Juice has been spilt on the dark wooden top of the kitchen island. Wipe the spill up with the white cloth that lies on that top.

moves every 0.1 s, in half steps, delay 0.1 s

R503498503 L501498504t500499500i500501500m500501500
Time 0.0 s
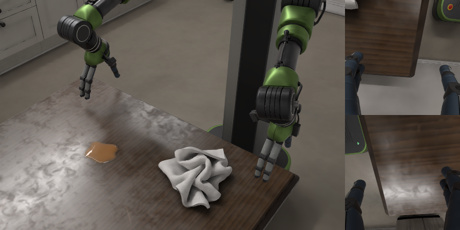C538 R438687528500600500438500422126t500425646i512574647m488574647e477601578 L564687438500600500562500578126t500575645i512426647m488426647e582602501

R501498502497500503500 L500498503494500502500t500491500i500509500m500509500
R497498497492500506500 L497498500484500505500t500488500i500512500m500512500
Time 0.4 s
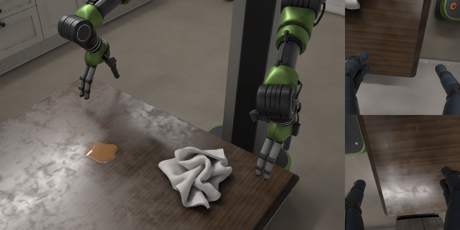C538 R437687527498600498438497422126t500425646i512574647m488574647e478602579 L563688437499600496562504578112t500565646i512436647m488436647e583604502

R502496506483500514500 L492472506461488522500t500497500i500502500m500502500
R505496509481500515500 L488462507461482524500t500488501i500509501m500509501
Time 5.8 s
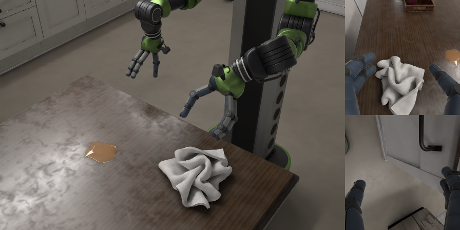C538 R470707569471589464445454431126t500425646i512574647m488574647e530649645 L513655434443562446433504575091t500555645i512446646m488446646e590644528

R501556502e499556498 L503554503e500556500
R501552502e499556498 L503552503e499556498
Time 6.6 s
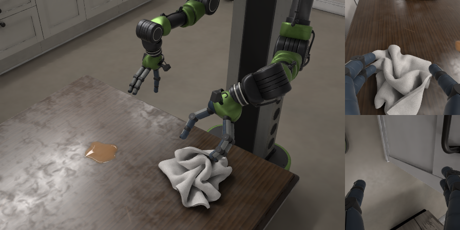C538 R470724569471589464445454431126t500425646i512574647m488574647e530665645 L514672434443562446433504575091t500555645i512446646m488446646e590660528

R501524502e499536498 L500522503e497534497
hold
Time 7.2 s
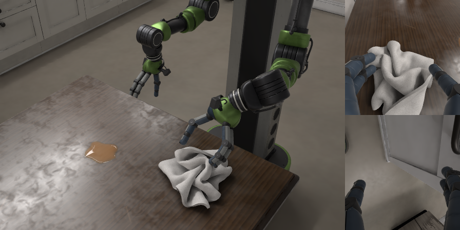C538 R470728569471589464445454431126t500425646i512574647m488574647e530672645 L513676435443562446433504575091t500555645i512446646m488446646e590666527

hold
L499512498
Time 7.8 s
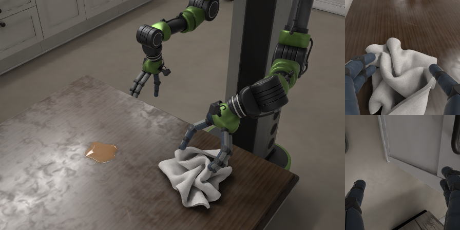C538 R470728569471589464445454431126t500425646i512574647m488574647e530672645 L513682434443562446434504575091t500555645i512446646m488446646e590666527

L500562500
L501546502
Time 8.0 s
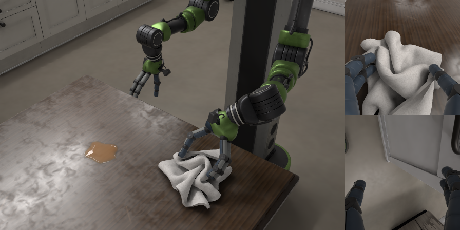C538 R470728569471589464445454431126t500425646i512574647m488574647e530672645 L512688433443562446433504575091t500555645i512446646m488446646e590667528

L501534502
L501522502
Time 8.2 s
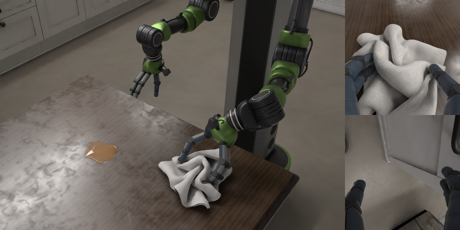C538 R470728569471589464445454431126t500425646i512574647m488574647e530672645 L512691433443562446434504575092t500555645i512446646m488446646e591667529

hold
hold
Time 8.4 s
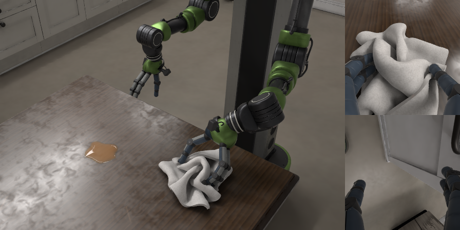C538 R470728569471589464445454431126t500425646i512574647m488574647e530672645 L512692433443561446433504575092t500555645i512446646m488446646e591667529

Lt500495500i500505500m500505500
Lt500494500i500506500m500506500
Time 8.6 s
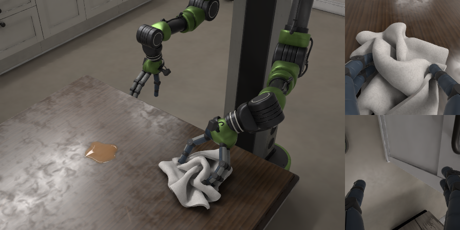C538 R470728569471589464445454431126t500425646i512574647m488574647e530672645 L512692433443561446433504574092t500555645i512446646m488446646e591667529

Lt500494500
R500498500 Lt500493501i500506501m500507501
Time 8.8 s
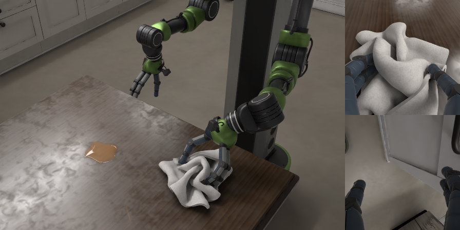C538 R470728569471589464445454431126t500425646i512574647m488574647e530672645 L512693433443561446433504574087t500553645i512450646m488447646e591667529

Lt500493501i500506500m500507501
hold
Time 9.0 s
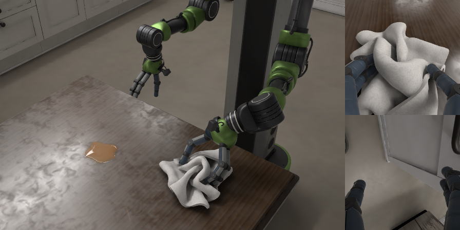C538 R470728569471589464445454431126t500425646i512574647m488574647e530672645 L512693433443561446433504575082t500550645i512453647m488448646e591667529

Lt500495500i500505500
Lt500495500i500505500m500506500
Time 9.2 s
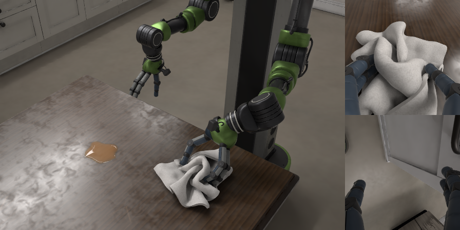C538 R470728569471589464445454431126t500425646i512574647m488574647e530672645 L512693433443561446433504575078t500548645i512456646m488450646e591667529

Lt500495500i500505500
Lt500495500i500505500
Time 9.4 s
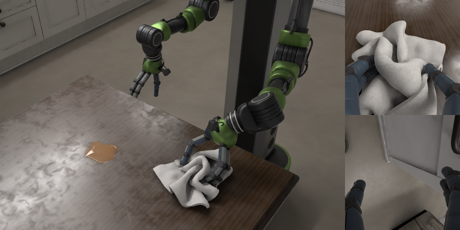C538 R470728569471589464445454431126t500425646i512574647m488574647e530672645 L512693433443561446433504575075t500547645i512459647m488451646e591667529

Lt500495500i500505500m500506500
Lt500495500i500505500m500506501
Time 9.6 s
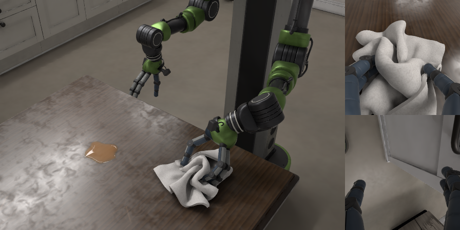C538 R470728569471589464445454431126t500425646i512574647m488574647e530672645 L512693433443561446433504575071t500545645i512461647m488451646e591667529

Lt500495500i500505500m500506501
Lt500495500i500505500m500506501
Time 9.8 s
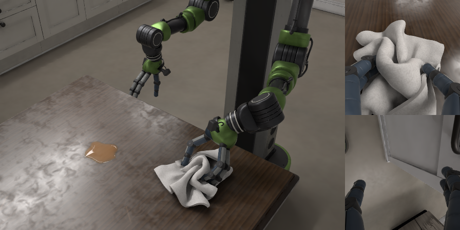C538 R470728569471589464445454431126t500425646i512574647m488574647e530672645 L512693433443561446433504575068t500543645i512464647m488453646e591667529

Lt500495500i500505500
Lt500495500i500505500
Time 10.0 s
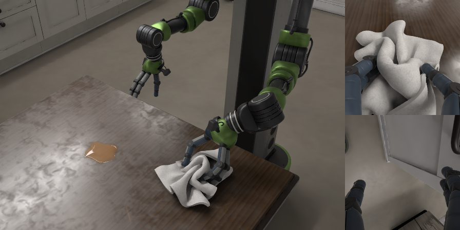C538 R470728569471589464445454431126t500425646i512574647m488574647e530672645 L513693433443561445433504574064t500541645i512466647m488454646e591667529

Lt500495500i500505500m500505500
Lt500495500i500505500
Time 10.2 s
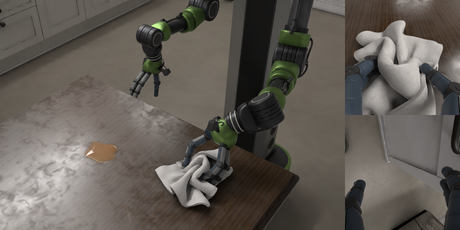C538 R470728569471589464445454431126t500425646i512574647m488574647e530672645 L513693433443561445433504574061t500540645i512469647m488454647e591667529

Lt500495500i500505500m500501500
Lt500495500i500505500
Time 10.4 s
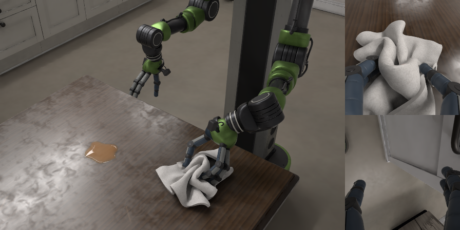C538 R470728569471589464445454431126t500425646i512574647m488574647e530672645 L513693433443561445433504574057t500538645i512471647m488454646e591667529

Lt500495500i500505500
Lt500495500i500505500
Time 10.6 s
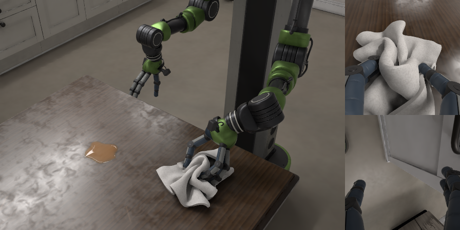C538 R470728569471589464445454431126t500425646i512574647m488574647e530672645 L512693433443561445433504575054t500535645i512475647m488454646e591667529

Lt500495500i500505500m500501500
Lt500495500i500505500
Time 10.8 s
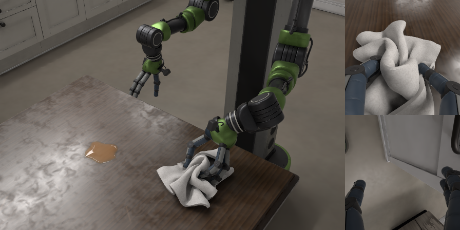C538 R470728569471589464445454431126t500425646i512574647m488574647e530672645 L512693433443561445433504575051t500534645i512477647m488453646e591667529

Lt500495500i500506500
Lt500495500
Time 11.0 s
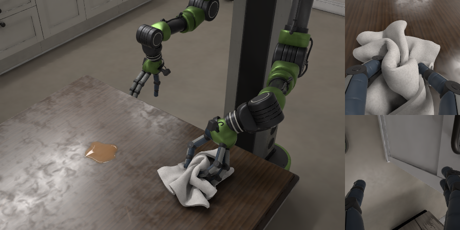C538 R470728569471589464445454431126t500425646i512574647m488574647e530672645 L512693433443561446434504575048t500532645i512479647m488453646e591667529

Lt500495500i500506499
Lt500495500i500506499
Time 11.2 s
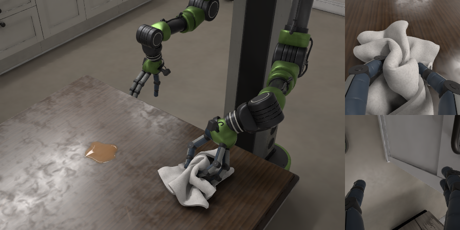C538 R470728569471589464445454431126t500425646i512574647m488574647e530672645 L512693433443561446434504575045t500530645i512482647m488453646e591667529

Lt500495500i500506500
Lt500495500i500505500
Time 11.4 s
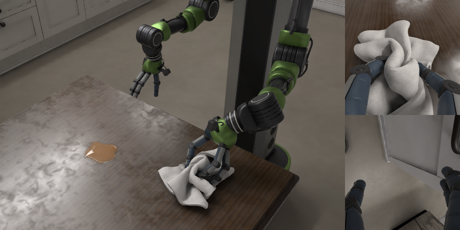C538 R470728569471589464445454431126t500425646i512574647m488574647e530672645 L512693433443561445434504575041t500528645i512485646m488453646e591667529

Lt500495500i500505500
Lt500495500i500506500
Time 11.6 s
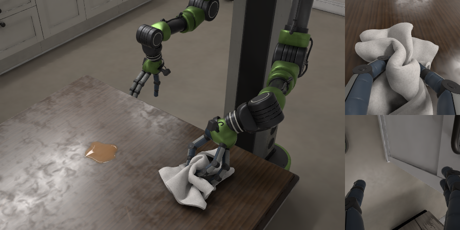C538 R470728569471589464445454431126t500425646i512574647m488574647e530672645 L512693433443561445434504575038t500526646i512488647m488453646e591667529

Lt500494500i500506500
Lt500499500i500507500
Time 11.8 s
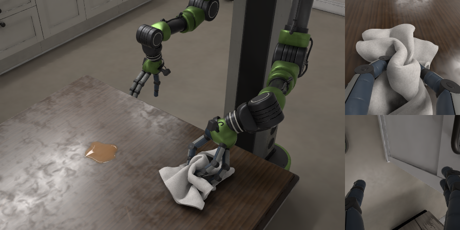C538 R470728569471589464445454431126t500425646i512574647m488574647e530672645 L512693433443561445434504575036t500525646i512489647m488453646e591667529

Li500508499
Li500508498
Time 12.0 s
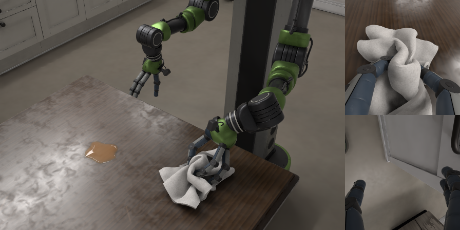C538 R470728569471589464445454431126t500425646i512574647m488574647e530672645 L512693433443561445434504575035t500525646i512491648m488453646e591667529

Lt500497499i500504498
Lt500488496i500510495m500509500
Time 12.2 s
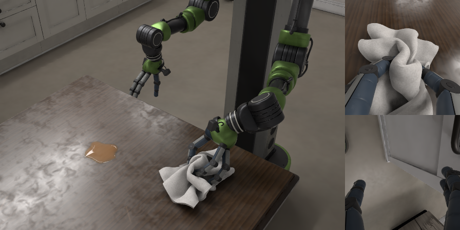C538 R470728569471589464445454431126t500425646i512574647m488574647e530672645 L512693433443561445433504575035t500526646i512493648m488454646e591667529

Lt500479492i500516491m500516499
Lt500474489i500521489m500522498
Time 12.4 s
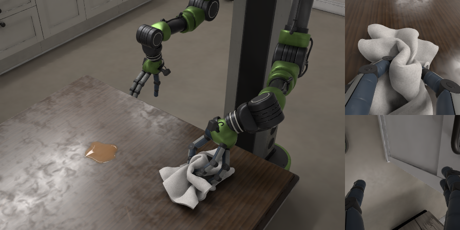C538 R470728569471589464445454431126t500425646i512574647m488574647e530672645 L512693433443561445433504575031t500523645i512494647m488455646e591667529

hold
Lt500478491i500522490m500514499
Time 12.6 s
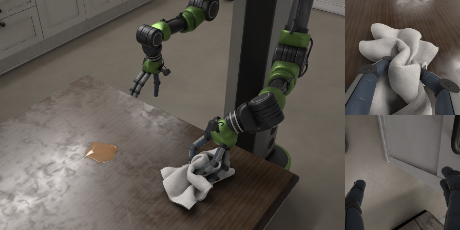C538 R470728569471589464445454431126t500425646i512574647m488574647e530672645 L513693433443561445433505574021t500518644i512494647m488466645e591667529

Lt500478491i500523489m500509499
Lt500478491i500524489m500508499
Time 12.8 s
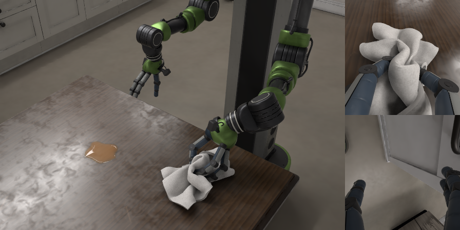C538 R470728569471589464445454431126t500425646i512574647m488574647e530672645 L513693433443561445433505574018t500517643i512493647m488471645e591667529

Lt500478491i500525489m500507499
Lt500477490i500526488m500507499
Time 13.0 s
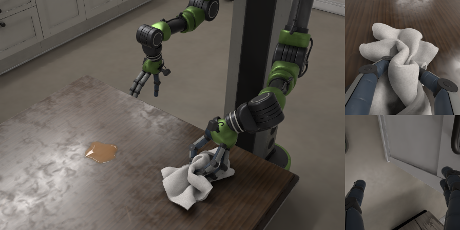C538 R470728569471589464445454431126t500425646i512574647m488574647e530672645 L513693433443561445433505574016t500517644i512492648m488473645e591667529

Lm500507499
Lt500477489
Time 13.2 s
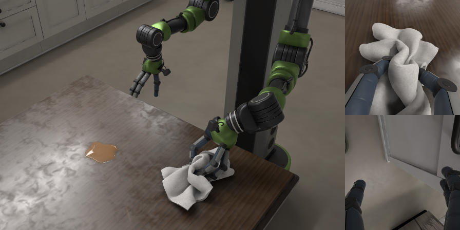C538 R470728569471589464445454431126t500425646i512574647m488574647e530672645 L513693433443561445433505574016t500516644i512492648m488474645e591667529

hold
L498506504
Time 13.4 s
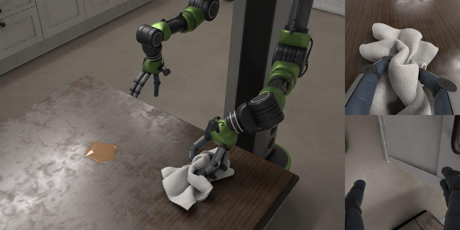C538 R470728569471589464445454431126t500425646i512574647m488574647e530672645 L513693433443561445433505574015t500516644i512492648m488474645e591667529

L484506508t500477489
L463506512
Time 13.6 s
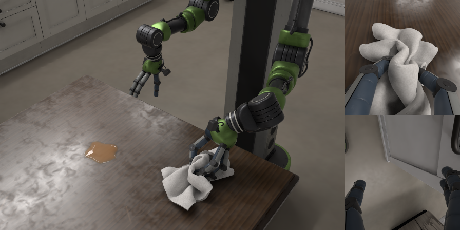C538 R470728569471589464445454431126t500425646i512574647m488574647e530672645 L512693433443561445433505574015t500516644i512492648m488474645e591667529

L428506520m500507498
L399506528m500506499
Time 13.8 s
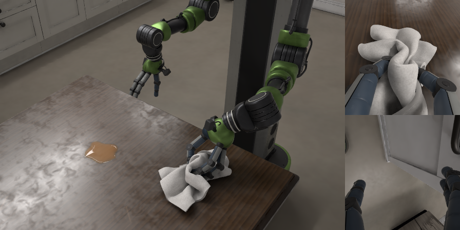C538 R470728569471589464445454431126t500425646i512574647m488574647e530672645 L508693434443561445433504574014t500515644i512492648m488475644e589667529

L373506537t500477489
L361504541
